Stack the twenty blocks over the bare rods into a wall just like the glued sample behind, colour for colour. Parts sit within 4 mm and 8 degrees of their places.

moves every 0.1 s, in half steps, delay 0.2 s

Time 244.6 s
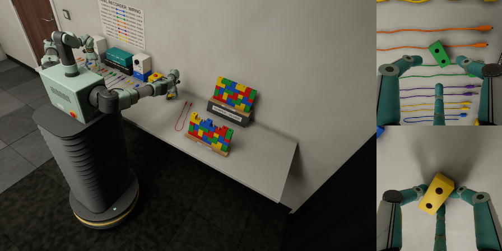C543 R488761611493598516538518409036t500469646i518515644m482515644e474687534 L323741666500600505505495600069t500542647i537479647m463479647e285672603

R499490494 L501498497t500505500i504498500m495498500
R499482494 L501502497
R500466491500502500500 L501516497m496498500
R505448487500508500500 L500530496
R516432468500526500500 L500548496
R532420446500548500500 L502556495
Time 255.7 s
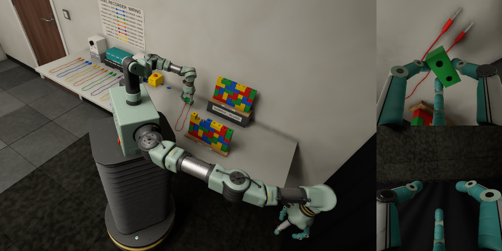C543 R619708337487599494590514541069t500458647i536521646m463521646e557658352 L523743579503600504558495581037t500533647i519488645m480488644e452674587

hold
hold
L498488496
L499478489
L505456467
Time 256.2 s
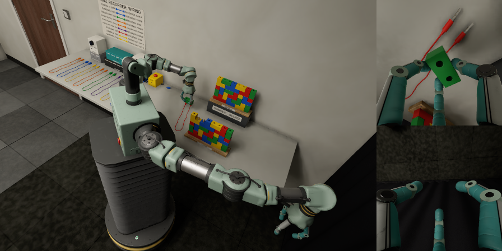C543 R619708337487599494590514541069t500458647i536521646m463521646e557658352 L523742579503600504558495581037t500533647i519488645m480488644e452674587

L514434439500498500500
L524412399
L533396366500496500500
L538388339500496500500
L540384325498494501500
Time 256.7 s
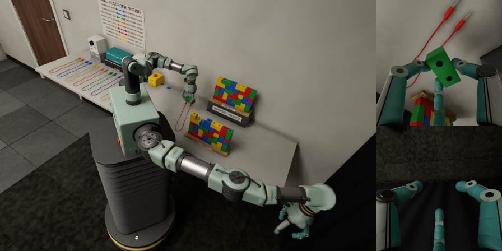C543 R619708337487599494590514541069t500458647i536521646m463521646e557658352 L527731567503600504557495582037t500533647i519488645m480488644e457669586

L540390319498494501500
L540400319498494501500
L540422319
L540444320498496501500
L536468331498496501500
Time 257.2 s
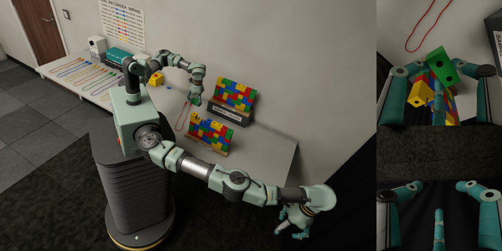C543 R619708337487599494590514541069t500458647i536521646m463521646e557658352 L536710530503600504554495584037t500533647i519488645m480488644e480659576

L533482348498496501500
L525492383500496500500
L517496417
L507498453
hold
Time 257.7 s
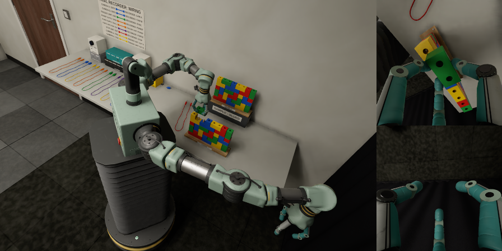C543 R619709337487599494590514541069t500458647i536521646m463521646e557658352 L541707506502600504552495585037t500533647i519488645m480488644e500656561

L498498492497500499500
hold
hold
hold
L496504502502500499500
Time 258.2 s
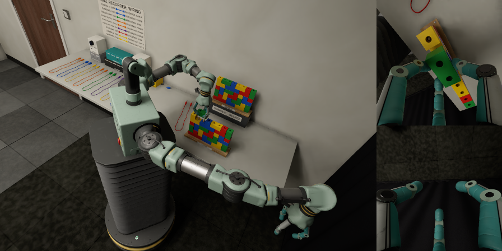C543 R619708337487599494590514541069t500458647i536521646m463521646e556658351 L542707502502600503552496585037t500533647i519488645m480488644e502657559

L494512501504498500500
L492522502
L494528501
L495530503502500499500
L496530502
L496532502
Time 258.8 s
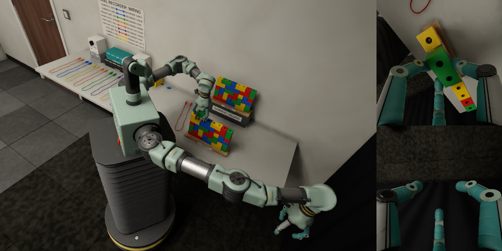C543 R619708337487599494590514541069t500458647i536521646m463521646e557658352 L542711503502600505551494586037t500533647i519488645m480488644e502659558

L497534499
L497528499
hold
hold
L496500502
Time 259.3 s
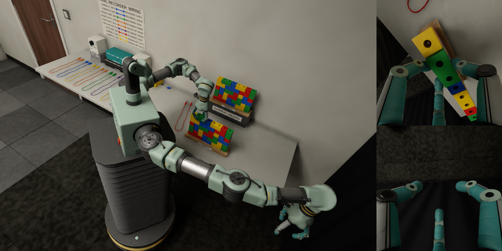C543 R619708337487599494590514541069t500458647i536521646m463521646e557658352 L542717503503600506551494586037t500533647i519488645m480488644e502663559

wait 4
L496496502
hold
hold
Lt500492498i501503500m499503500
L496494502t500499500i499500500m501500500
L496484502t500501500i501499500m499499500
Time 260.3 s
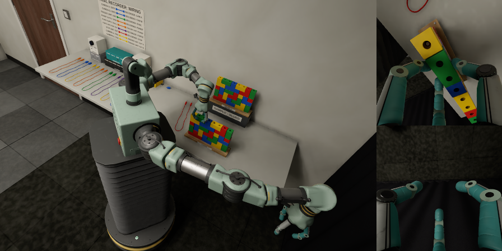C543 R619708337487599494590514541069t500458647i536521646m463521646e557658352 L542717503503600506551494586037t500533647i519488645m480488644e502663559

L495468503t500503500i503499500m497499500
L493438503t500504500i505499500m496499500
L488412508t500508500i512495501m489495501
L471404518i513493501m487494501
L447412533t500504499i511494501m489494501
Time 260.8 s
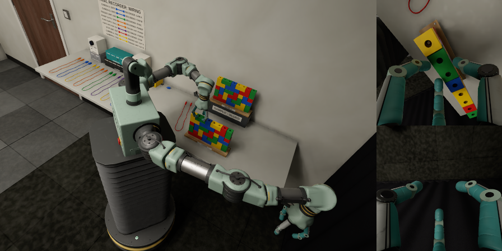C543 R619708337487599494590514541069t500458647i536521646m463521646e557658352 L541710503503600506551494586048t500538647i524485645m476485645e502658559

L415436555i507497501
L389462574m497498501
L368482587i502499500m498499501
L358492592
L363496590
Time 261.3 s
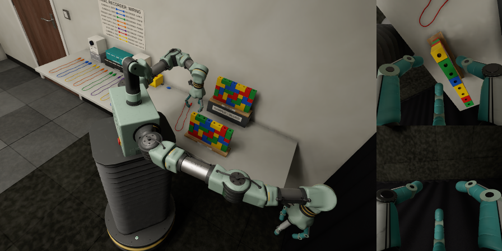C543 R619708337487599494590514541069t500458647i536521646m463521646e557658352 L527699513503600506551494586067t500542646i535480647m464479646e488651569

L376498579
L403498562
L430498543
L459498526
hold
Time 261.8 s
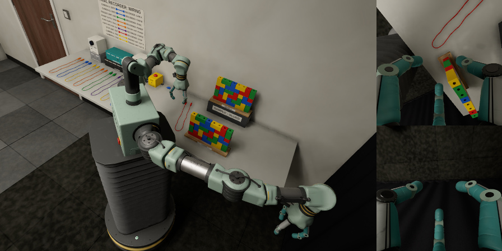C543 R618708337487599494590514541069t500458647i536521646m463521646e557658352 L505699528503600506551494586068t500542646i536479646m464479647e465653582

hold
hold
hold
hold
hold
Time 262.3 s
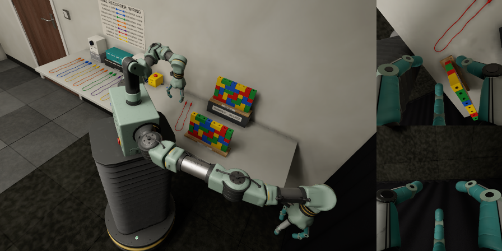C543 R619708337487599494590514541069t500458647i536521646m463521646e557658352 L503699529503600506551494586068t500542646i536479646m464479647e462653583

hold
hold
hold
hold
hold
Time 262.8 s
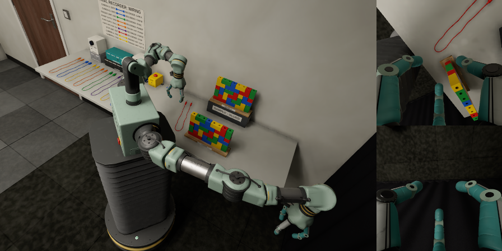C543 R619708337487599494590514541069t500458647i536521646m463521646e557658352 L503699529503600506551494586068t500542646i536479646m464479647e462653583

done
